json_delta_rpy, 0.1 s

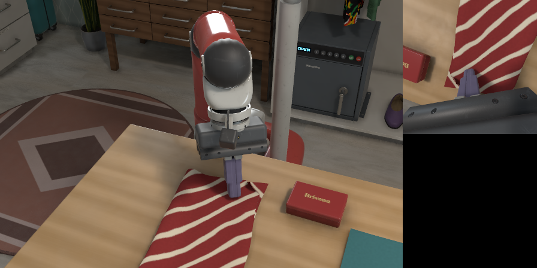R 499 217 898, 21 14 -97, 54 -84 0, 0. Camera 1106 435 1520, -72 -33 -61, -39 92 -3

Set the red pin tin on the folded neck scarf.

{"arm": {"position": {"x": -8.1, "y": 6.6, "z": 0.2}}}
